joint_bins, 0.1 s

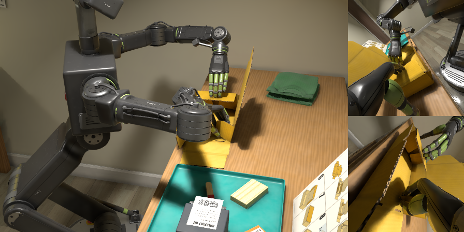R joints 96 43 -109 131 33 -65 42, 448 -105 863, 44 -30 -85, 58 81 1, 0, tips 19 40 123, 26 53 125, 4 50 124, -12 48 120, -27 49 109. L joints 83 39 -77 78 126 -81 -72, 483 118 922, -5 -15 -99, 32 93 -15, 96, tips 15 16 121, 21 -110 122, 4 -112 123, -12 -111 119, -28 -108 100. Torso joints 335. Base. Camera 67 -1422 1732, 14 85 -50, 98 -17 -2

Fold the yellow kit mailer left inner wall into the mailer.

128 128 128 128 128 128 128 0 128 128 128 128 128 128 128 128 128 128 128 128 128 128 128 128 128 128 128 128 128 128 255 128 128 128 128 128 128 128 129 128 128 128 128 128 128 128 128 128 128 128
